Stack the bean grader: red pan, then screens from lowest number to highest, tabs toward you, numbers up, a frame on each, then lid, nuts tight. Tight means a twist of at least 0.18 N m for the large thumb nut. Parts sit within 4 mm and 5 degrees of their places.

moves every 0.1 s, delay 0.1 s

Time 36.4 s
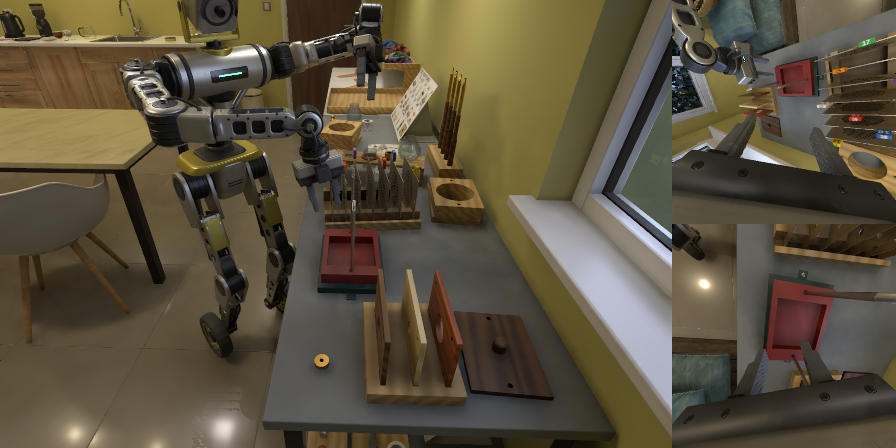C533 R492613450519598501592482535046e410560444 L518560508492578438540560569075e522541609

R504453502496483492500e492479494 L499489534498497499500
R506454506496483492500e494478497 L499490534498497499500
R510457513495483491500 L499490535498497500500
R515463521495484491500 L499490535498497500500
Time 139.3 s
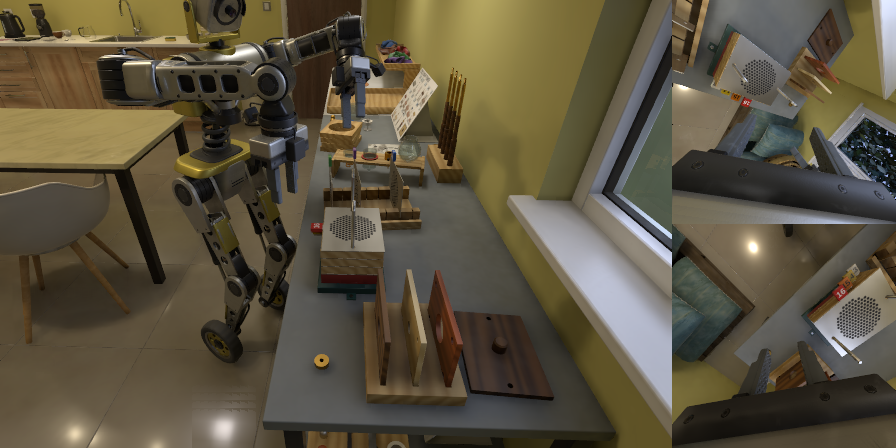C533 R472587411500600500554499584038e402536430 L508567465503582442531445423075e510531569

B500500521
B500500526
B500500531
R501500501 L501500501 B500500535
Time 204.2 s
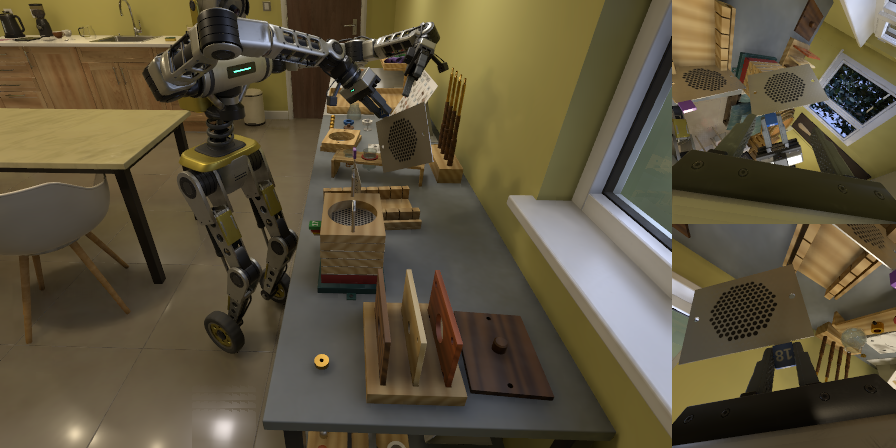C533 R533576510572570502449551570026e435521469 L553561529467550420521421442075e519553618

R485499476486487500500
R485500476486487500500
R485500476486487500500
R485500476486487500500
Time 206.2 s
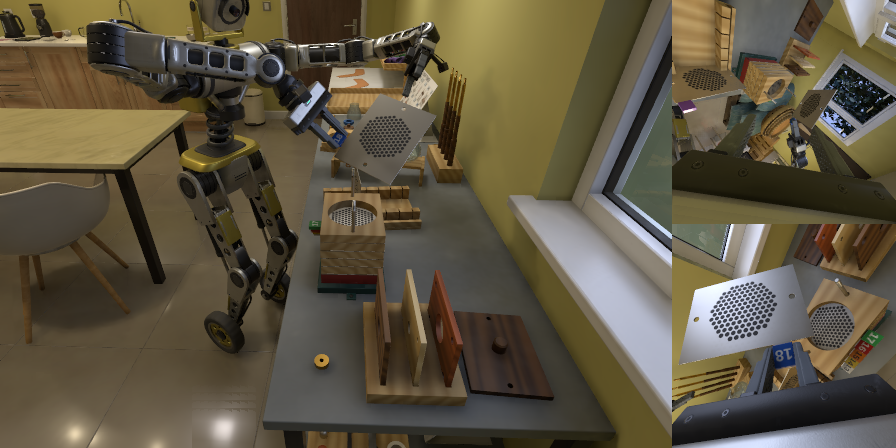C533 R500576457571570498445554437026e391526444 L553561528467550420521421442075e519553618

R485502475486487500500
R486504476485487500500
R486507477485487500500
R487511478486488500500
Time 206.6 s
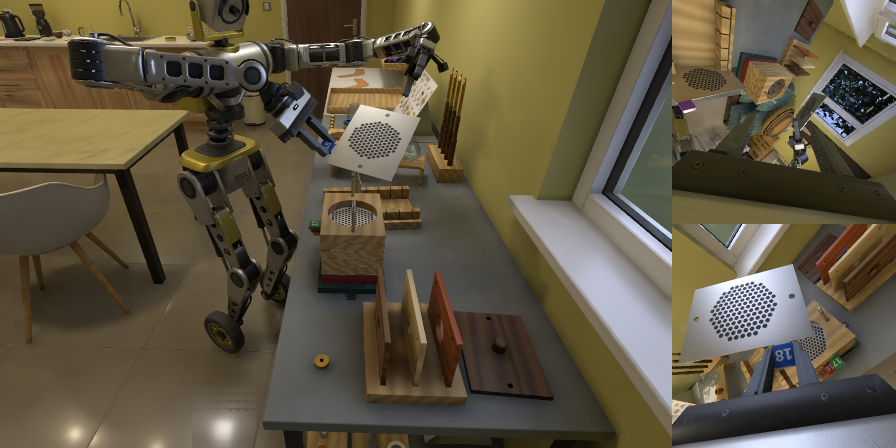C533 R493577447571571497459538417026e383531442 L553561528467550420521421442075e519553618

R488514479486488500500
R490518482486487500500
R491522486486487500500
R494525491486487500500
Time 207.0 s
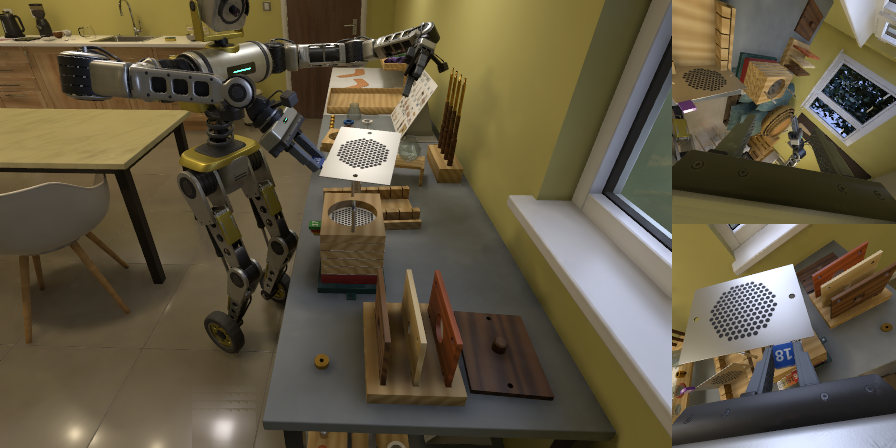C533 R488583438571571496476518405026e377537441 L553561528467550420521421442075e519553618

R496527495487488500500e499513498
R499525498491492500500e502511498
R500520499496496500500e502509498
R500511500e502504499
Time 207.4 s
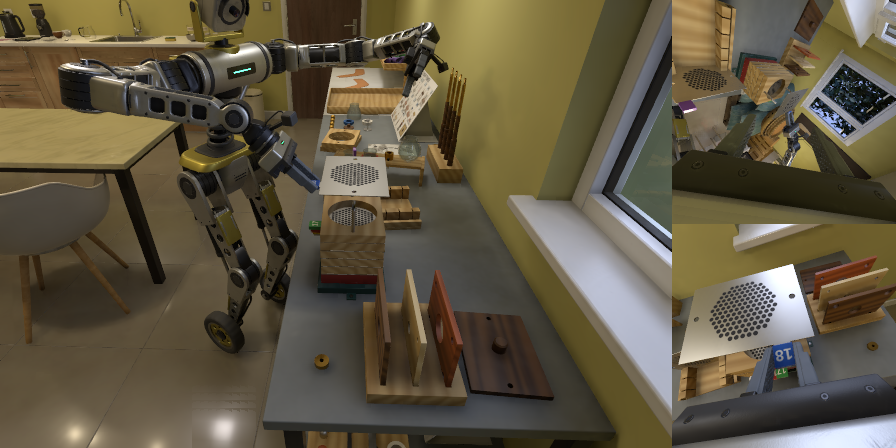C533 R486595435571570495493500400026e376542440 L553561528467551420521421442075e519553618

hold
hold
hold
hold
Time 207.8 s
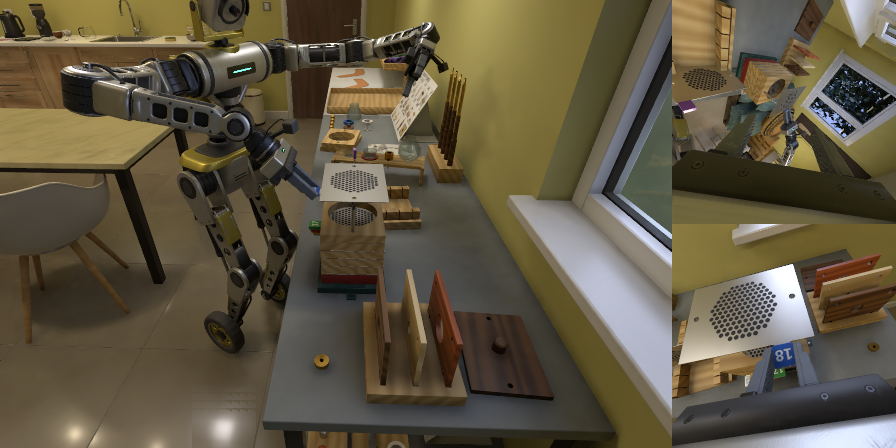C533 R486598435571570495494499400026e377543440 L553561528467550420521421442075e519553618

hold
R500501501
R499503501
R499504500
R500504499
R500504500
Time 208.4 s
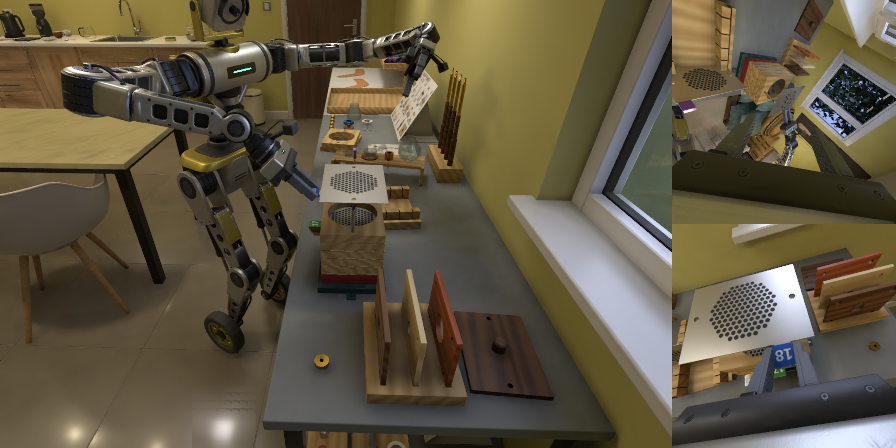C533 R486599436571571495494499400026e377543439 L553561528467550420521421442075e519553618

R500505501
R499505500
R500503500
R500501500
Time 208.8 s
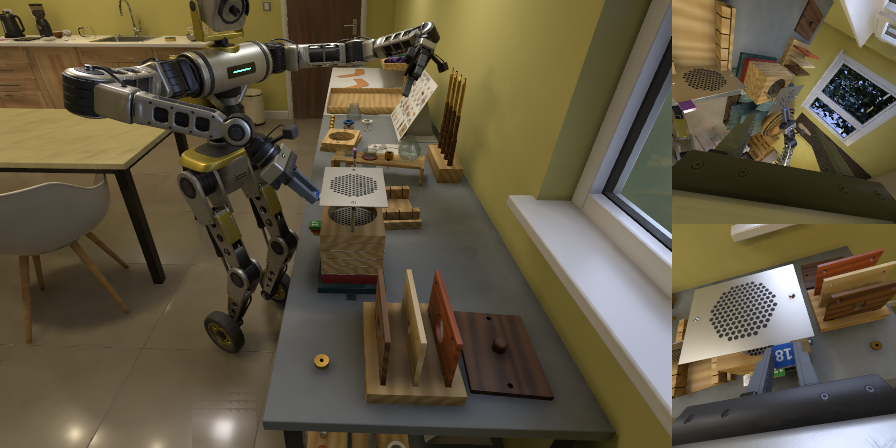C533 R486601436571570495494500400026e377544439 L553561528467550420521421442075e519553618

hold
R500500500
hold
R500502500
R500513500
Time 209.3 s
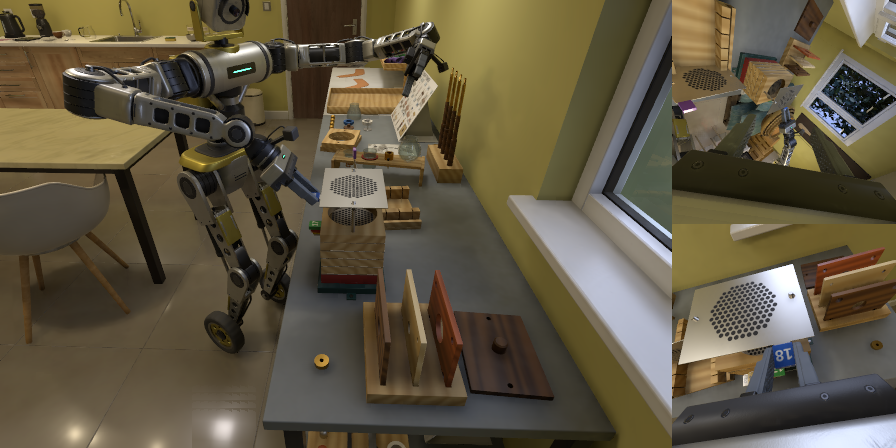C533 R486602436571570495494500400026e377544439 L553561528467550420521421442075e519553618

R500525499
R499530499
R499529500
R499524500500500500500
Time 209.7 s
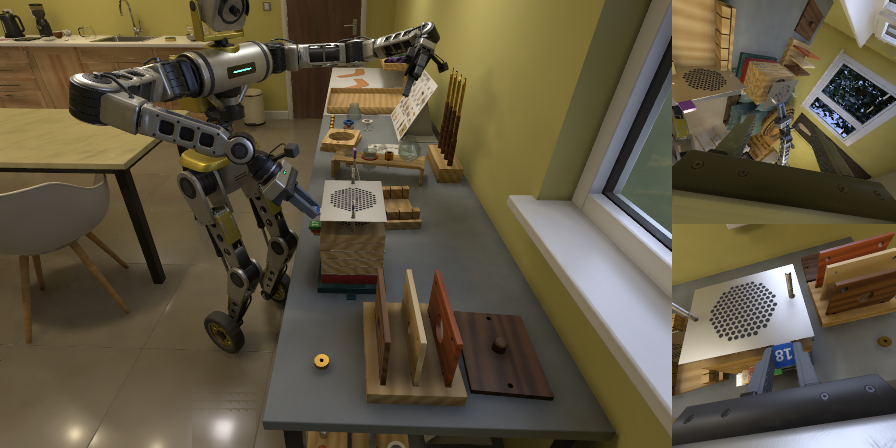C533 R486612436571570496494500400026e379547439 L553561528467550420521421442075e519553618

R500517499
R500511499
R500508500500500500514
R500504500500500500509
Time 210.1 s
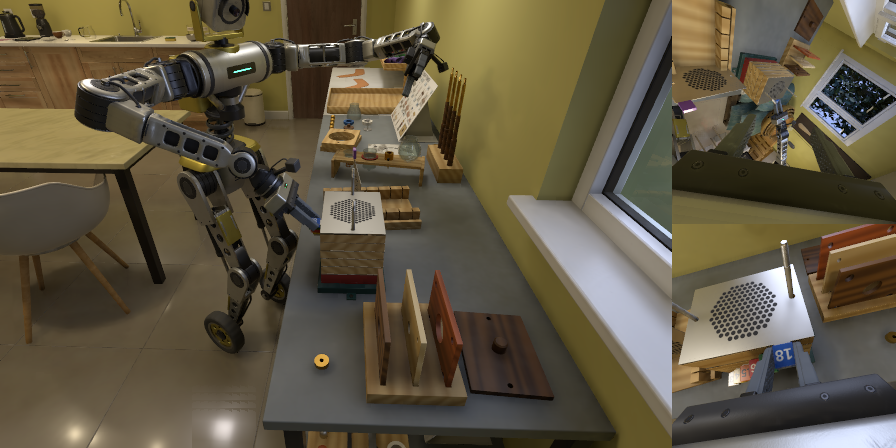C533 R486619435571571496495500400026e381549438 L553561529467550420521421442075e519553618

hold
hold
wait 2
R488489500 L493502490501500499500
R479478500501501501503 L487505479503500498500
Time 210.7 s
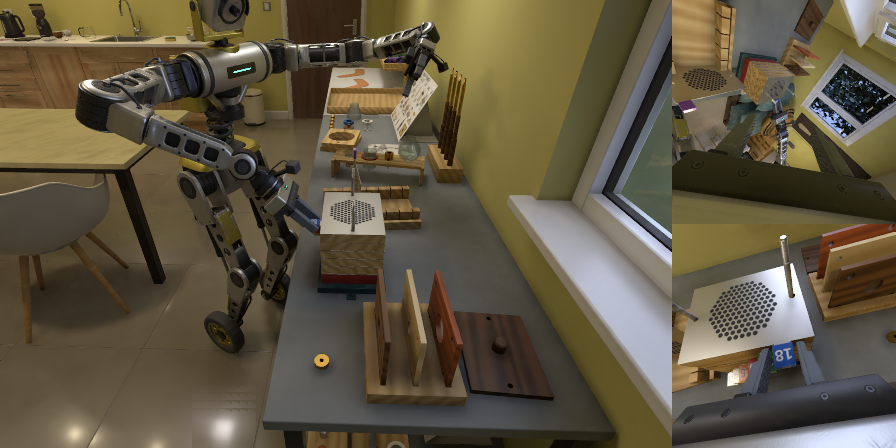C533 R486620435571571496495500400035e382550438 L553561528467550420521421442075e519553618

R482475499503503506500 L482507473503500498500
R491477497505505511500 L482508471503500498500
R496477496506506514500 L481510470504500498500
R496477494506507515500 L480508470504500497500
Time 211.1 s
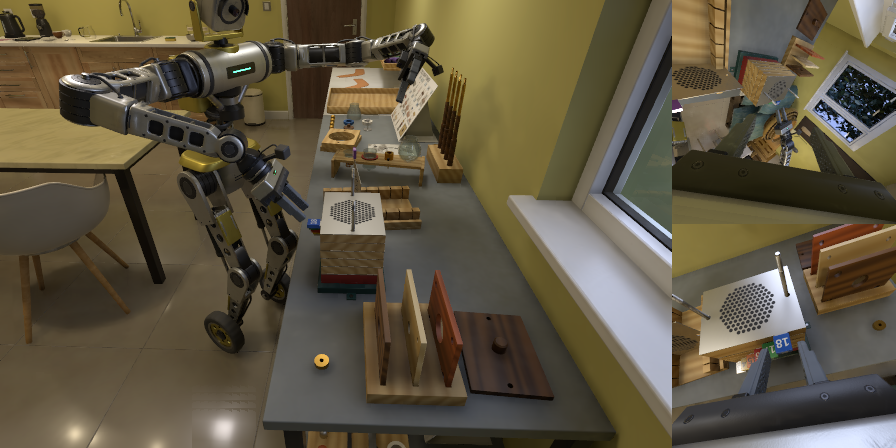C533 R479610435565576496490503401038e374547439 L546564518468555422518423438075e520553614

R495477493506508515500 L479507469503500497500
R495477492505508515500 L479508469503500497500
R495478492504508515500 L479509469504500498500
R495478492504508515500 L479508469504500498500
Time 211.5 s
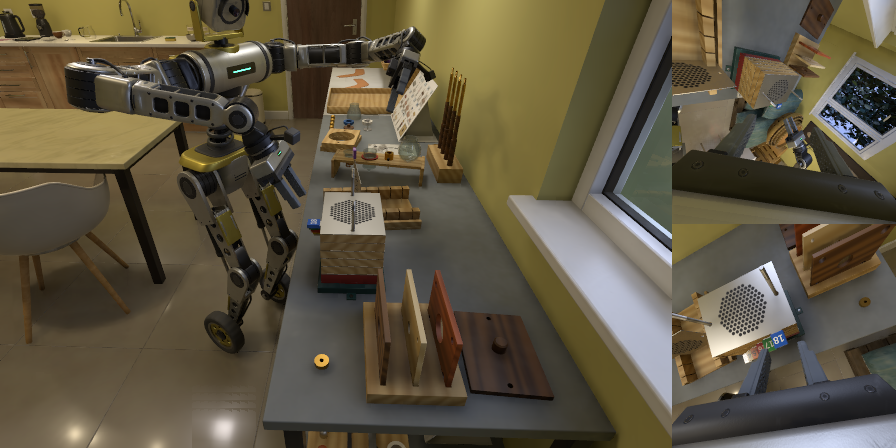C533 R477600432546589497478508403038e380540440 L537567505471560426515426434075e520552607

R494478492504508515500 L480508470503500497500
R494477491503508515500 L481508471503500497500e498492478
R495477491503509515500 L483508474503500498500
R495478491502509515500 L485506476503500498500
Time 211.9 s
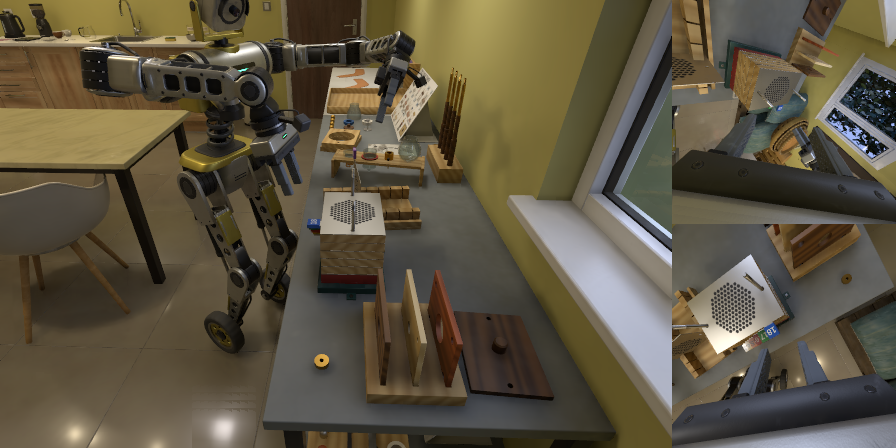C533 R474590428525597499464508407038e389534441 L528571492473565429512429430075e519550597

R494480490501509515500 L487506481
R493483490501508514500 L490505486502500499500
R496491494501505509500 L495503493
R499498498 L498500497
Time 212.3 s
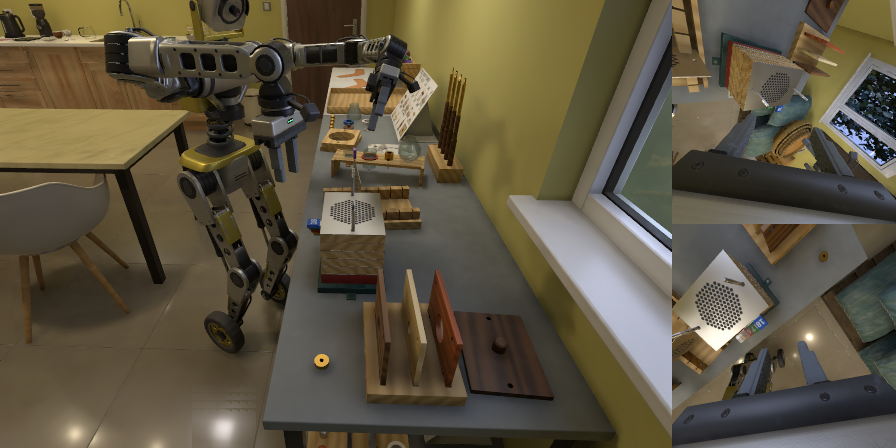C533 R471581424503600500451501413038e400528445 L522574483474568432511432428075e518548590

hold
hold
hold
B500500503
B500500509
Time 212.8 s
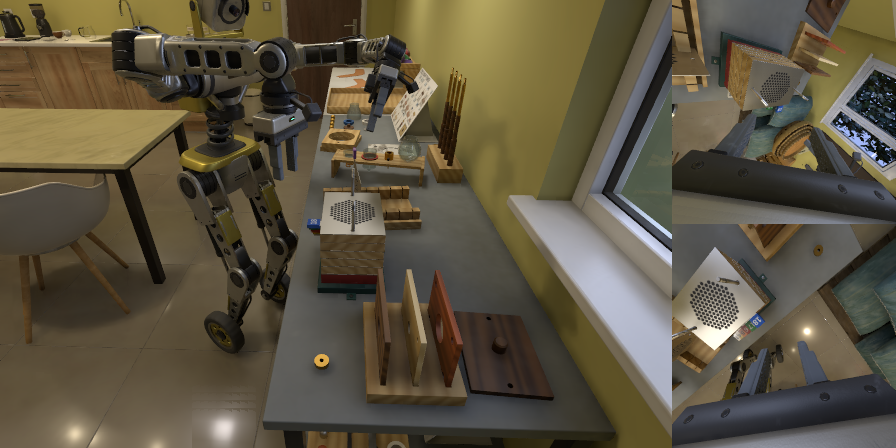C533 R471581424500600500450500413038e402528445 L522574482474569432511432427075e518548589

B500500515
B500500521
L501500501 B500500526
B500500532
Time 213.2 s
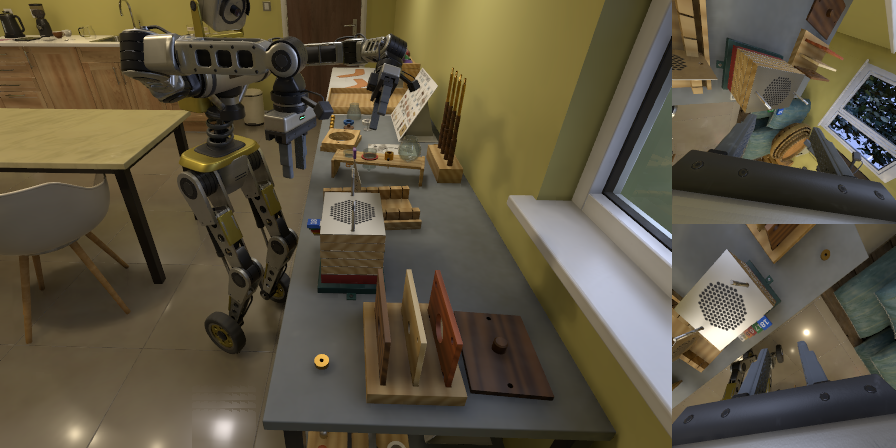C533 R477581427500600500454500411038e407528445 L525574487477569431514432428075e517548593

B500500538
R501500501 B500500544
B500500549
L500500501 B500500553
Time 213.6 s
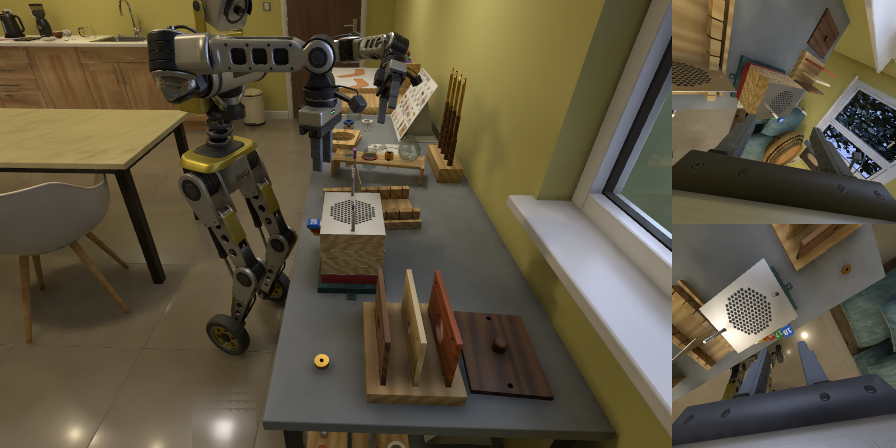C533 R492581436500600500464500407038e421528446 L533574502485569429522432430075e513548606

B500500558
B500500562
L500500500500499500500 B500500566
B500500570
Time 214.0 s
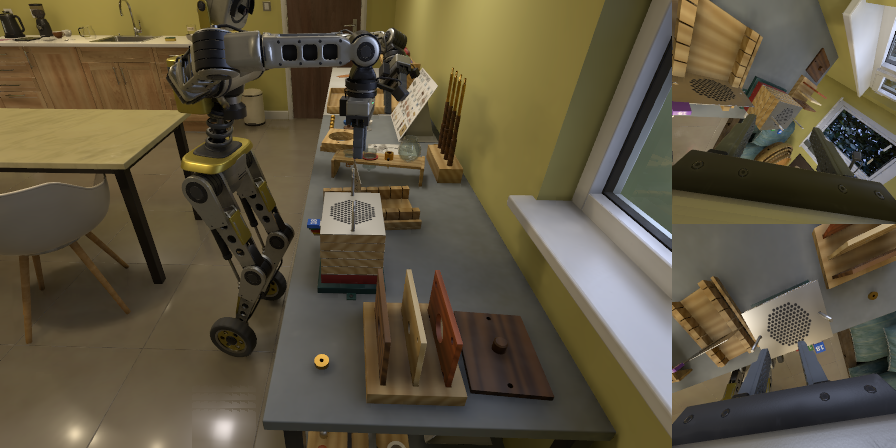C533 R514581453500600500480500402038e441528451 L543574525498569427533432435075e505548624

L500500501 B500500574
R501500501 B500500577
B500500579
B500500581
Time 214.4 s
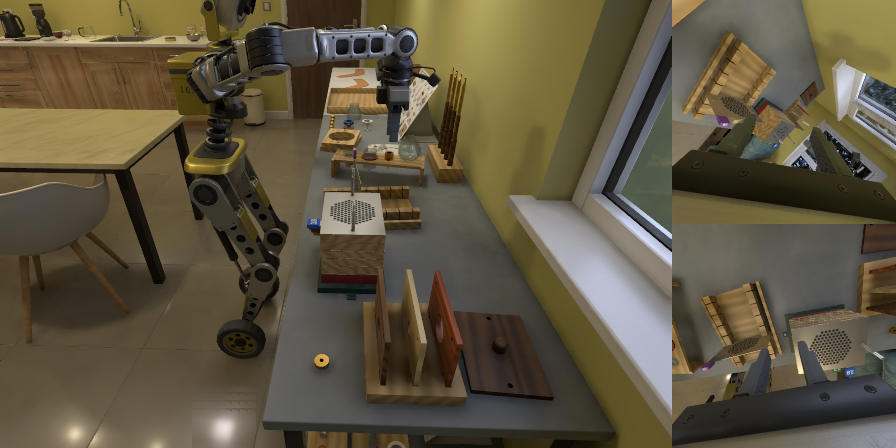C533 R536581480500600500503500400038e466528462 L548574557514569429547432444075e489548645

L500500500 B500500583
B500500584
B500500585
B500500585
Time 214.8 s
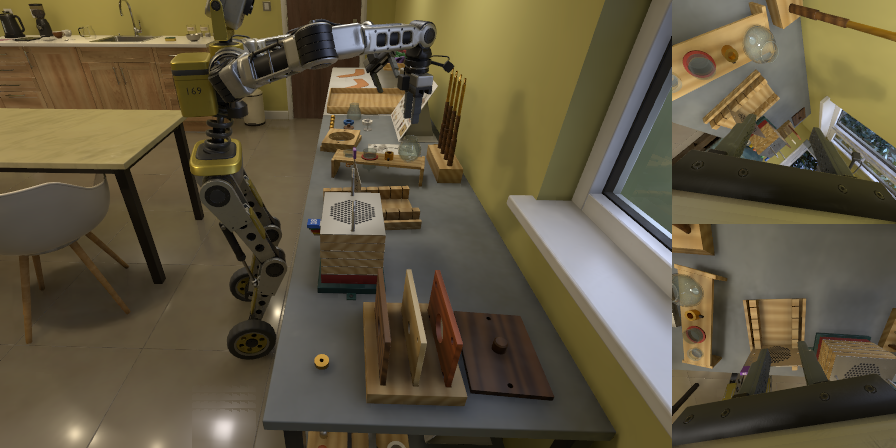C533 R553581515500600500527500404038e490528481 L546574593532569434560432458075e467548664

B500500585
B500500585
B500500585
B500500583
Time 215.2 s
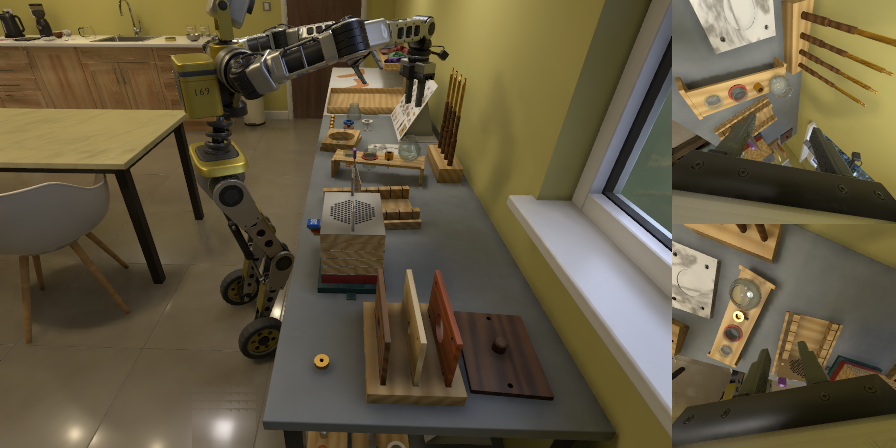C533 R561581555500600500551500414038e509528506 L535574628547569445569432474075e440548677

B500500581
B500500578
B500500576
B500500573
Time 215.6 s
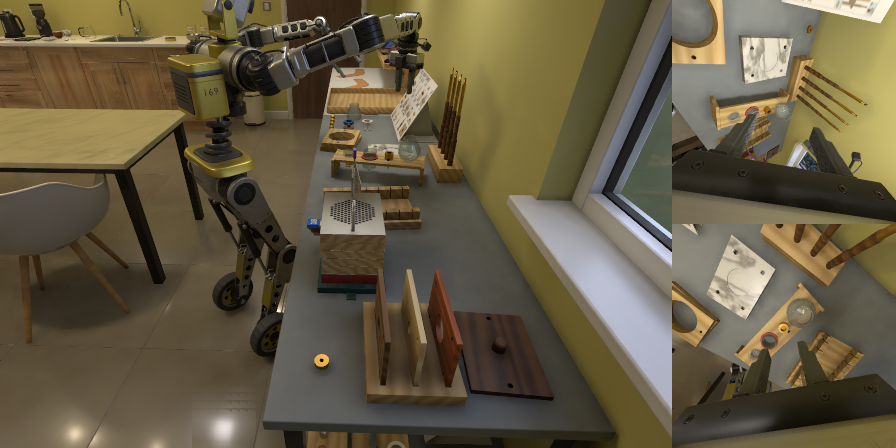C533 R559581594500600500571500429038e521528533 L515574658560569458573432492075e411548682

B500500570
B500500566
R500499499 B500500562
B500500558
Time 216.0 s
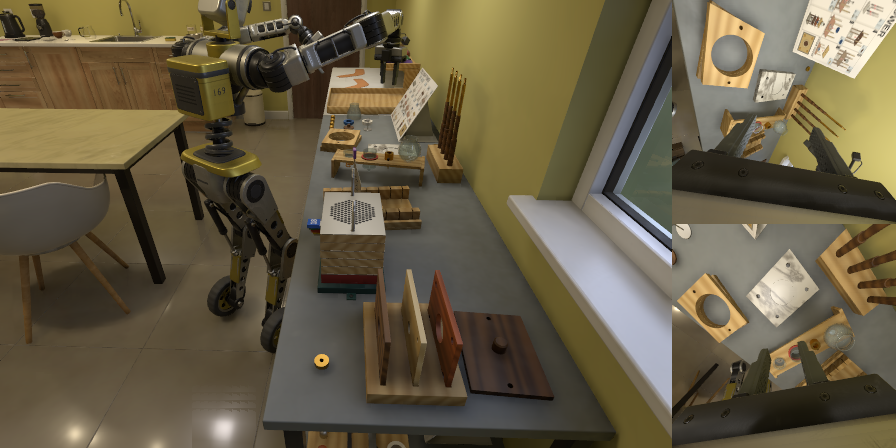C533 R550581626500600500584500446038e525528559 L493574680567569472573432508075e387548681

B500500553
L501500499 B500500548
B500500543
B500500538
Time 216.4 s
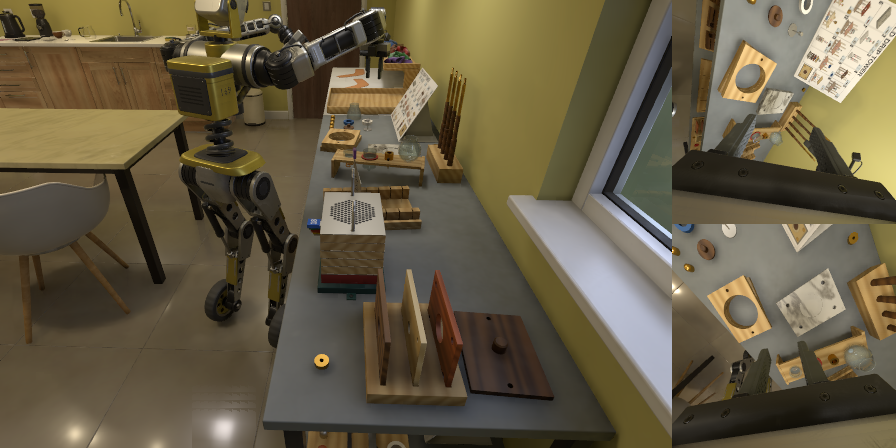C533 R538580649500600500592500460038e525528578 L474574692571568483571432520075e368548676

R501501499 B500500532
B500500526
B500500520
L501500500 B500500514
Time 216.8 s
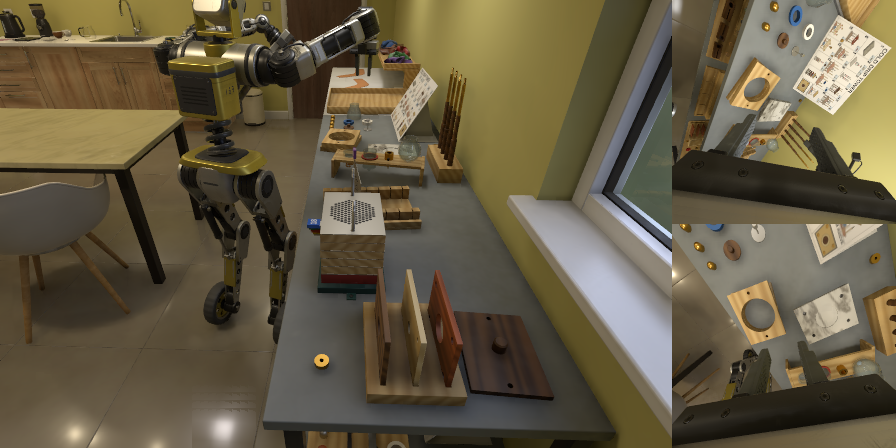C533 R529581662500600500595500470038e523528590 L461574699572569490568432527075e357548672

R501500499 L501500500500501500500 B500500508
hold
hold
hold
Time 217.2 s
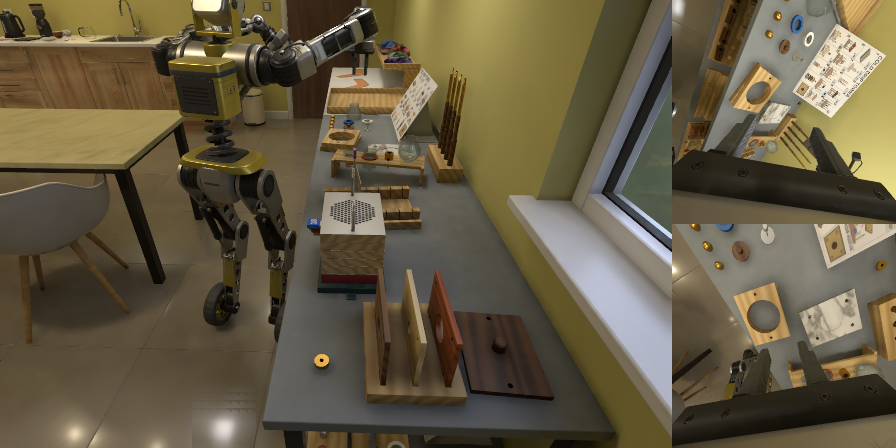C533 R527581665500600500596500472038e523528593 L457574700572569492568432528075e355548671

hold
R499517501
R499535502
R499546502
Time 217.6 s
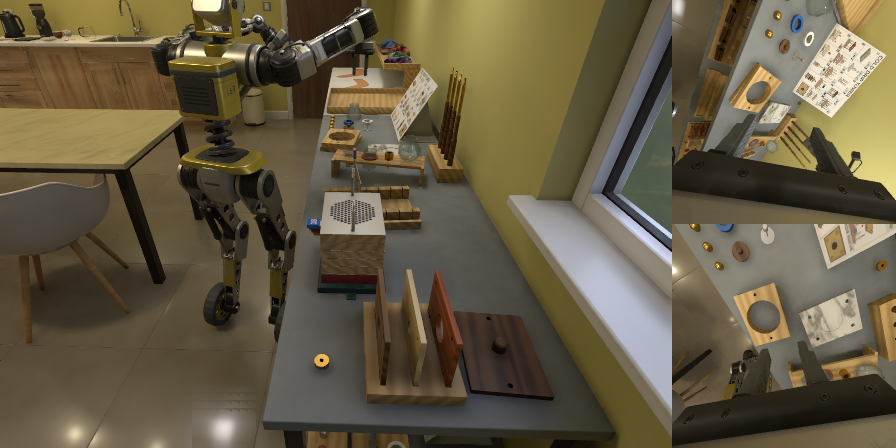C533 R526583665500600500596500472038e523529593 L457574700572568492568432528075e355548671

R498549503500499500500
R498551502
R498552502e500517507
R499551502
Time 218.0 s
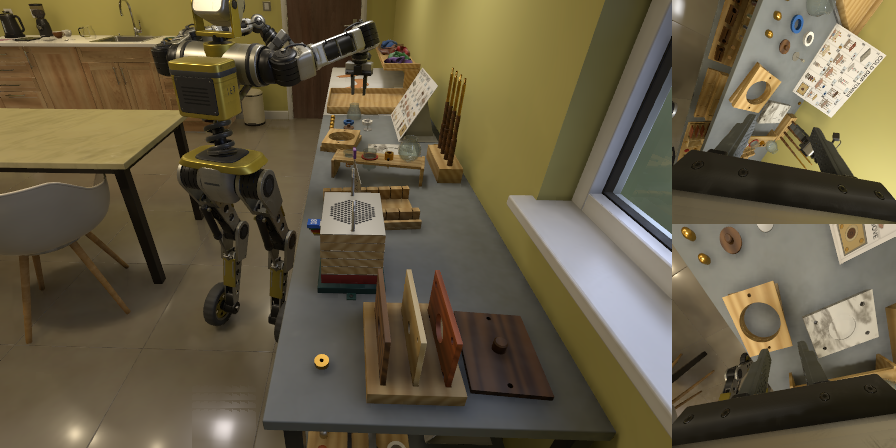C533 R526604666500600500596500473038e525538595 L457574700572569492568432528075e355548671

R498550502
R498551501e500530507
R499550500
R500544500
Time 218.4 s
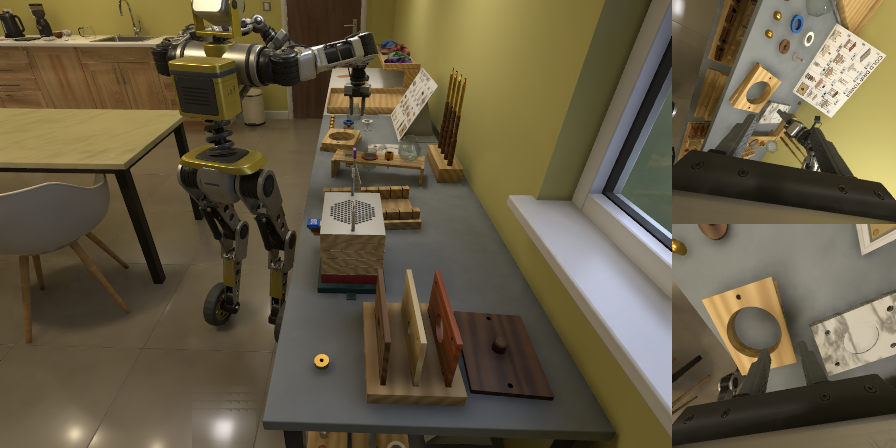C533 R525627667500600500596500473038e524548599 L457574700572569492568432528075e355548671

R500534500
R500518500
R500505500
R500500500
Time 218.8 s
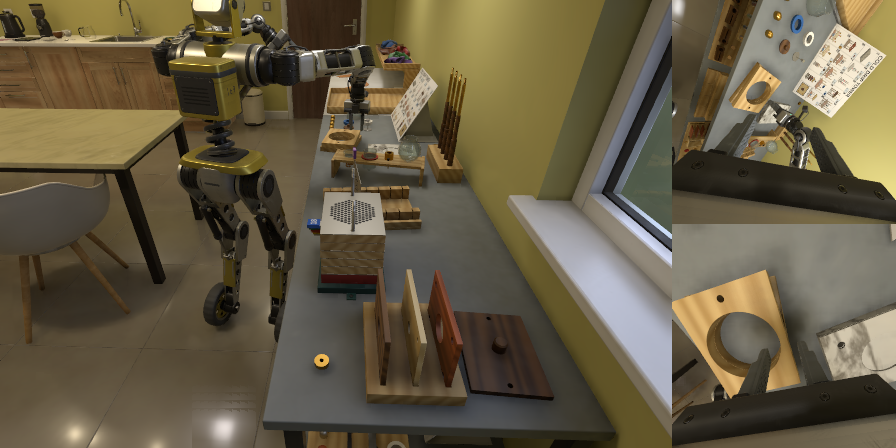C533 R525642667500600500596500473038e523556601 L457574700572569492568432528075e355548671

hold
hold
hold
R500512502500497500500
R500524503500494500500
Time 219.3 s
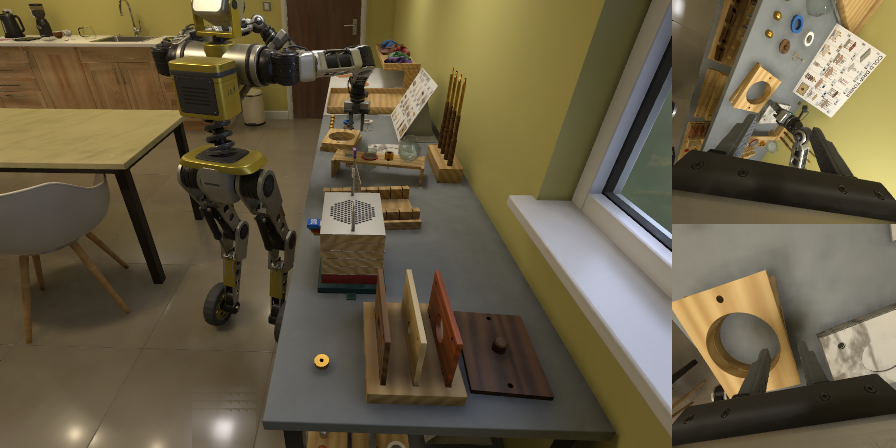C533 R525642667500600500596500473038e523556601 L457574700572569492568432528075e355548671

R500526502
R500520501
R500514500
R500510500
